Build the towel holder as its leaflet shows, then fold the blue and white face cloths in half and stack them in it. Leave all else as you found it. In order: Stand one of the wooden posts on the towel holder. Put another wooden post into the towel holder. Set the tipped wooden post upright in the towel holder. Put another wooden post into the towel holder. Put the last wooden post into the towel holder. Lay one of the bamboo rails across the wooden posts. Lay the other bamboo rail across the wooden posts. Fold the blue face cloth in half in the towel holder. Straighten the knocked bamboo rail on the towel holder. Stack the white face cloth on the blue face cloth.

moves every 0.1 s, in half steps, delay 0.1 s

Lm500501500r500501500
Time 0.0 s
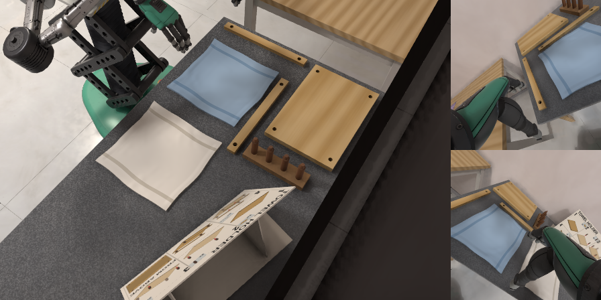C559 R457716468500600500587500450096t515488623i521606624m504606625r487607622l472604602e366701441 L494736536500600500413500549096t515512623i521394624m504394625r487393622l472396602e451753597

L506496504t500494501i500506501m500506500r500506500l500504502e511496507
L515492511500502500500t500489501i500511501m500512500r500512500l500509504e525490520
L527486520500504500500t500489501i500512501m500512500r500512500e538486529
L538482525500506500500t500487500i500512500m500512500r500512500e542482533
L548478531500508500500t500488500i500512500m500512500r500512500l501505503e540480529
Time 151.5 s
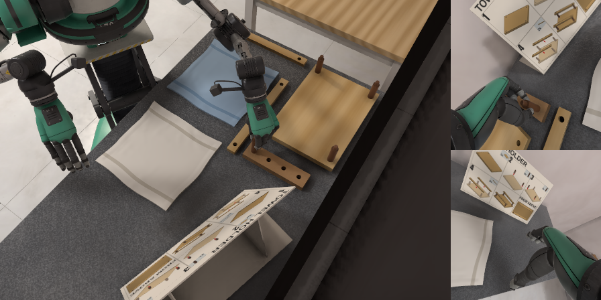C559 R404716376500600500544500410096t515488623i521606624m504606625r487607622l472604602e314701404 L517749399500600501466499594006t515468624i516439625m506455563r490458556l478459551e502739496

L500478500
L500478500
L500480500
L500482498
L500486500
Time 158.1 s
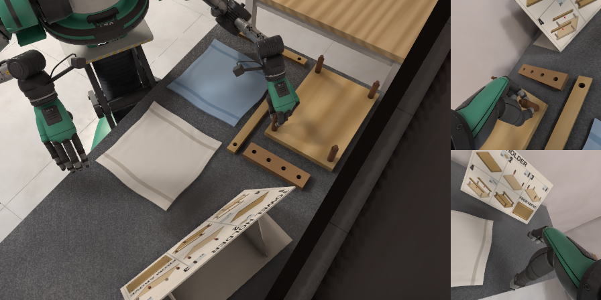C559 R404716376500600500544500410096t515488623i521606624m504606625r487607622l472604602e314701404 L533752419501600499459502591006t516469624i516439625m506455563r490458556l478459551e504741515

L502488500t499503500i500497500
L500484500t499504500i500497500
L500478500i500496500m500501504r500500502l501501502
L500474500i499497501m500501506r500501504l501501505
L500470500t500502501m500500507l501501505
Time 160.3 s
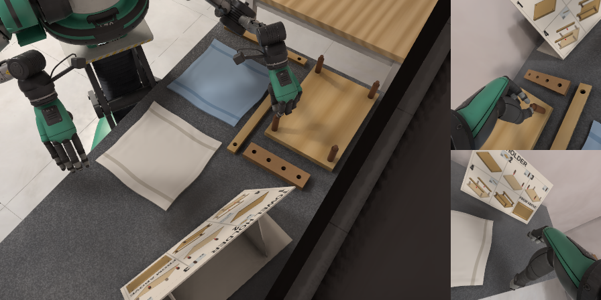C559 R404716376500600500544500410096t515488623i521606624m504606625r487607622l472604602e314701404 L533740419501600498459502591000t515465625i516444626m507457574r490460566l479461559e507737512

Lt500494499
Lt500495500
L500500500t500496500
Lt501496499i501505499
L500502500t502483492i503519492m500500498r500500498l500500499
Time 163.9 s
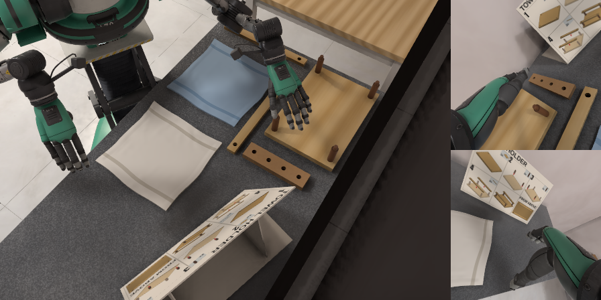C559 R404716376500600500544500410096t515488623i521606624m504606625r487607622l472604602e314701404 L534738420506599488458513590011t558406583i520382619m504376622r483369609l460388595e505739516

Lt468544496m503561454r507577455l516567467
Li502526496r504534451l507540458
Li500507498l504511474
Lt494506498i500502500m500501494r500500492l504500493
Lt496503498i500503499m500500495r500500497l502500496
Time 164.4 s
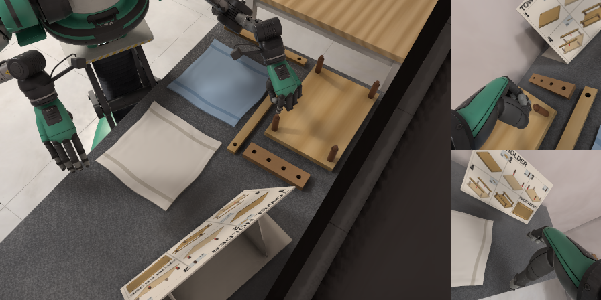C559 R404716376500600500544500410096t515488623i521606624m504606625r487607622l472604602e314701404 L534738420506599488458513590000t524454582i517449625m506457579r490460568l476462563e505739516

L500502500t497502499
L500504500t499501499i500503499
L498506500t499500500i499498501m500500499
L498506500i500498501
L500508500
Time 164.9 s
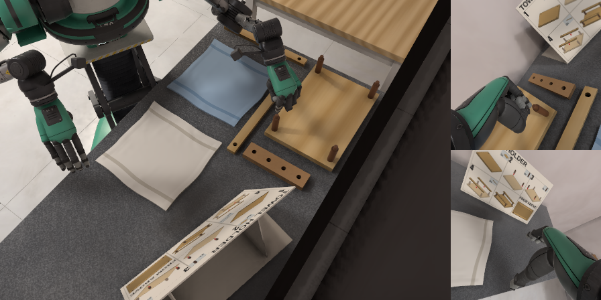C559 R404716376500600500544500410096t515488623i521606624m504606625r487607622l472604602e314701404 L534739420506599488458513590000t521456580i517453624m506457575r490460566l478462560e504740517

L500508500
L500506500
L500504500
L500504500
L500504500
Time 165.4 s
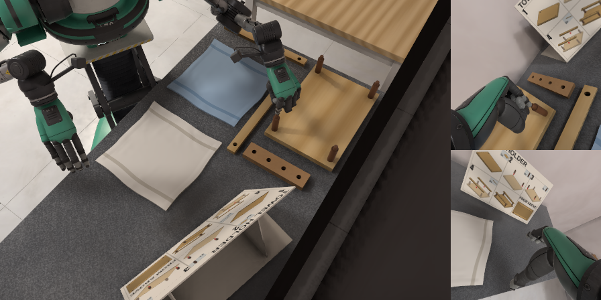C559 R404716376500600500544500410096t515488623i521606624m504606625r487607622l472604602e314701404 L534741420506599488458513590000t521456580i518452625m506457574r490460566l478462560e504740517

hold
L500502502
hold
hold
hold
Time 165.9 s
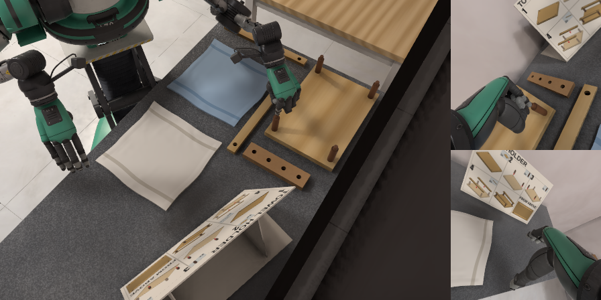C559 R404716376500600500544500410096t515488623i521606624m504606625r487607622l472604602e314701404 L534742420506599488458513590000t521456580i518452625m506457574r490460566l478462560e504740518

L498502500i499500500
L498504498
L498508498
L500512500
L500514500
L500518500
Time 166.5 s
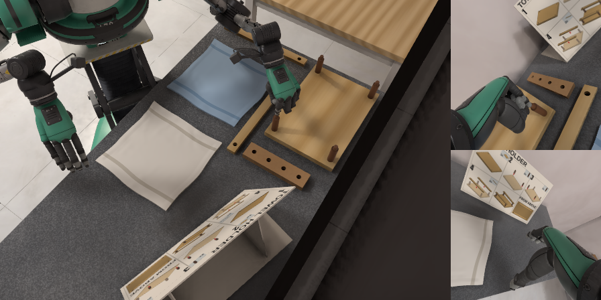C559 R404716376500600500544500410096t515488623i521606624m504606625r487607622l472604602e314701404 L534742419506599487458514590000t521456580i517453624m506457574r490460566l478462560e503741518

L500522500
L500526500
L500528500
L500530500i499498501
hold
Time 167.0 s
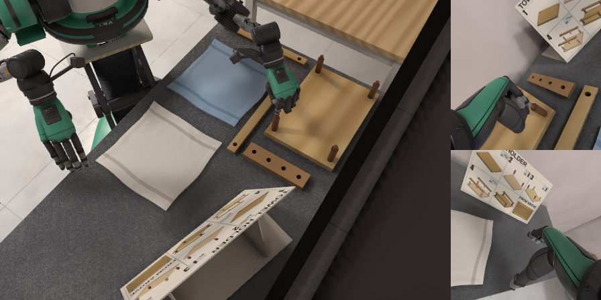C559 R404716377500600500544500410096t515488623i521606624m504606625r487607622l472604602e314701404 L534742419507599486458516590000t521456580i517453624m506457574r490460566l478462560e503741518

hold
L498532500i499497501
L498534500
L498536500i499496501
L500538498i499497501
L500540498
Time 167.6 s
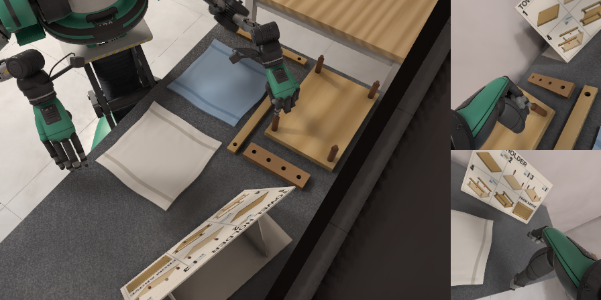C559 R404716377500600500544500410096t515488623i521606624m504606625r487607622l472604602e314701404 L534742419507599485458516589000t521456580i517453624m506457574r490460566l478462560e503741519

L500542498i499496501
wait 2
Li499497501
hold
L500540500
L500534500i499496501
L500528500i499494502
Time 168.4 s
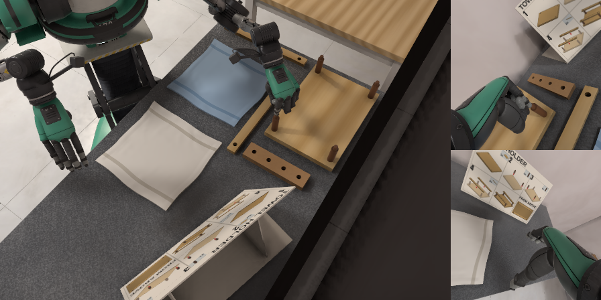C559 R404716377500600500544500410096t515488623i521606624m504606625r487607622l472604602e314701404 L534742419507599485458517589000t521456580i517453624m506457574r490460566l478462560e503741518

L500522498
L500516498
L500512500
L500508502
L500506502i499498500
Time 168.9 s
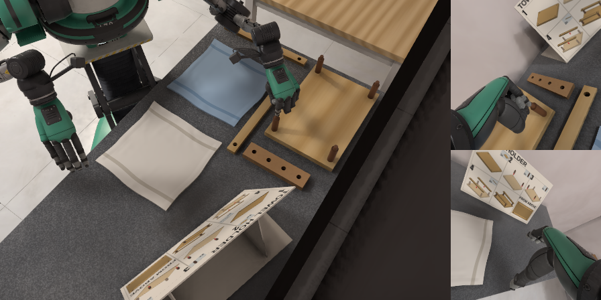C559 R404716376500600500544500410096t515488623i521606624m504606625r487607622l472604602e314701404 L533742419506599487458515590000t521456580i517450625m506457574r490460566l478462560e503741518

L502506500
L500506498
L500506496i500499500
L500506496i499500500
L502504496
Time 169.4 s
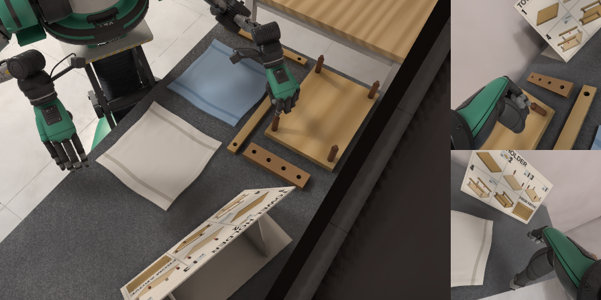C559 R404716376500600500544500410096t515488623i521606624m504606625r487607622l472604602e314701404 L533742419506599487458514590000t521456580i517450625m506457574r490460566l478462560e503741517

L502504496i500501500
hold
hold
Li499496501
Li499496501
